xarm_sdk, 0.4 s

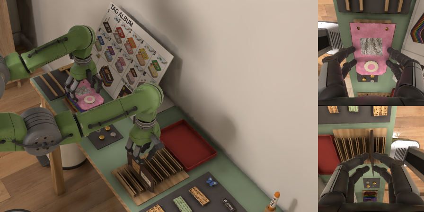R 503 -242 130, 0 1 -100, -100 -7 0, 7, tips 19 -12 147, 18 12 147, -18 12 146, -18 -12 146. L 490 159 79, 0 0 -100, 100 7 0, 73, tips 18 45 147, 18 -44 147, -18 -44 147, -18 48 147. Base. Camera -11 -1001 1239, 43 58 -70, 84 -53 8
right.set_servo_cartesian([503.5, -242.4, 129.9, 179.8, 0.4, -86.0])
right.set_gripper_position(49)
right.move_thumb(18.5, -11.7, 146.7)
right.move_index(18.4, 11.6, 146.8)
right.move_middle(-18.4, 12.0, 146.3)
right.move_ring(-18.4, -11.7, 146.3)
left.set_servo_cartesian([489.6, 159.2, 79.3, 180.0, -0.2, 94.0])
left.set_gripper_position(494)
left.move_thumb(18.4, 45.1, 146.5)
left.move_index(18.4, -44.2, 146.6)
left.move_middle(-18.4, -44.2, 146.5)
left.move_ring(-18.4, 47.5, 146.7)
base.move(0.0, 0.0, 0.0)

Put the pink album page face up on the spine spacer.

right.set_servo_cartesian([503.3, -242.4, 130.0, 179.8, 0.4, -86.0])
right.move_thumb(18.5, -11.2, 146.3)
right.move_index(18.4, 11.3, 146.4)
right.move_middle(-18.4, 12.1, 146.3)
right.move_ring(-18.4, -11.8, 146.2)
left.set_servo_cartesian([489.5, 159.6, 70.9, 179.9, -0.1, 94.0])
left.set_gripper_position(356)
left.move_thumb(18.4, 41.1, 146.6)
left.move_index(18.4, -31.2, 145.5)
left.move_middle(-18.4, -30.6, 145.5)
left.move_ring(-18.4, 30.1, 145.6)
base.move(-0.1, 0.0, 0.0)
